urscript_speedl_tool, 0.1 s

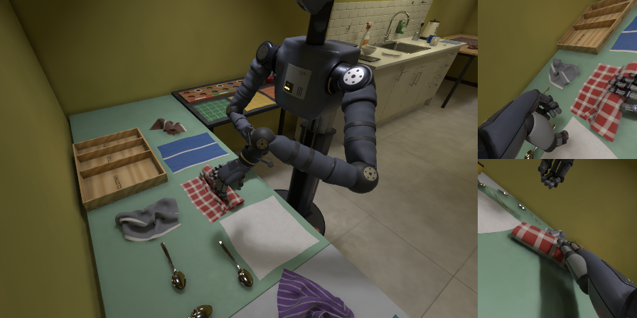R -28 739 766, -39 88 -27, -73 -47 -50, 29, tips 55 104 74, 27 143 98, 4 153 102, -18 146 96, -40 123 84. L -15 571 572, 7 100 5, 97 -8 22, 35, tips 15 -22 124, 21 -72 125, 4 -72 125, -12 -72 122, -27 -74 110. Base. Camera 732, 1 61 79, 100 -2 0

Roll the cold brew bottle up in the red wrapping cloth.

speedl(in_tool([0.003, 0.055, 0.032, 0.00, 0.00, 0.00]), a=5) # right
rq_move(181) # right
set_thumb([0.000, 0.000, 0.000]) # right
set_index([0.003, 0.006, -0.021]) # right
set_middle([0.000, 0.000, 0.000]) # right
set_ring([0.000, 0.000, 0.000]) # right
set_little([0.000, 0.000, 0.000]) # right
speedl(in_tool([0.000, 0.000, 0.000, 0.00, 0.00, 0.00]), a=5) # left
rq_move(163) # left
set_thumb([0.000, 0.000, 0.000]) # left
set_index([0.000, 0.000, 0.000]) # left
set_middle([0.000, 0.000, 0.000]) # left
set_ring([0.000, 0.000, 0.000]) # left
set_little([0.000, 0.000, 0.000]) # left
set_base([0.000, 0.000, 0.00])
